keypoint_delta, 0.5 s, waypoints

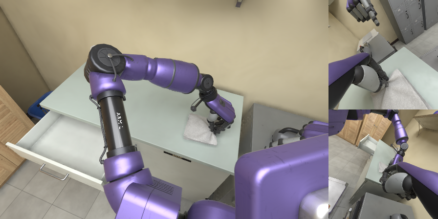R 609 703 336, -5 100 3, -82 -6 57, 0, tips 57 137 165, 50 192 212, 10 71 112, -17 65 103, -38 65 95. L 348 869 585, 0 100 0, -95 0 31, 0, tips 25 -71 218, 37 -92 221, 7 -90 218, -22 -88 213, -48 -92 191. Camera 1807, 4 77 64, 100 -6 0

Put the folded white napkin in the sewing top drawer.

R500500500500500500500500500t500500500i500500501m500500500r500500500l500500500 L456352492500499499500499499t504473490i498519493m500505498r500499500l500500500
